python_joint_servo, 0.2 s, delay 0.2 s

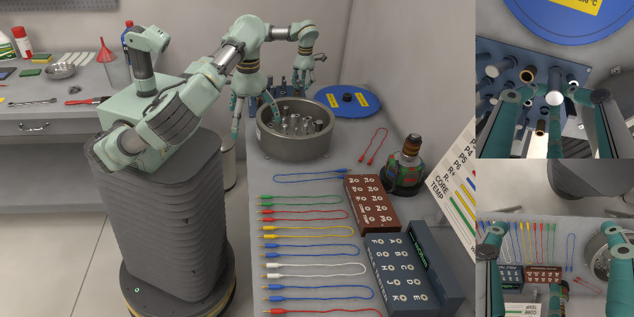R joints 126 13 -79 88 -105 137 123, 383 -8 1163, 0 0 -100, 0 100 0, 142, tips 0 -82 147, 71 41 147, -71 41 147. L joints 5 101 1 85 -120 119 -63, 339 630 954, 0 0 -100, 95 -30 0, 21, tips 0 19 146, 16 -10 146, -16 -9 146. Torso joints 255. Base. Camera 754 -776 1707, -37 69 -63, 89 45 -2
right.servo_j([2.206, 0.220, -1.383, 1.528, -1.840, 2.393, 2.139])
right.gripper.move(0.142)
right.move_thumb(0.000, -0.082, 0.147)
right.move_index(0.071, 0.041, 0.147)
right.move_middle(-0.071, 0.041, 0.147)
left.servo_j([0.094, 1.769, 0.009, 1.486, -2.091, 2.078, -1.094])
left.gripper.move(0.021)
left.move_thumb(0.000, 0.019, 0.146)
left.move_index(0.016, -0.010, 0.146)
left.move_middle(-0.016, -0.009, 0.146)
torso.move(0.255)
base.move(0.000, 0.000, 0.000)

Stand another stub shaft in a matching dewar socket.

right.servo_j([2.204, 0.220, -1.382, 1.530, -1.840, 2.392, 2.140])
left.servo_j([0.055, 1.942, 0.100, 1.470, -1.981, 2.181, -1.132])
left.gripper.move(0.006)
left.move_thumb(0.000, -0.002, 0.135)
left.move_index(-0.008, 0.006, 0.129)
left.move_middle(0.010, 0.006, 0.129)
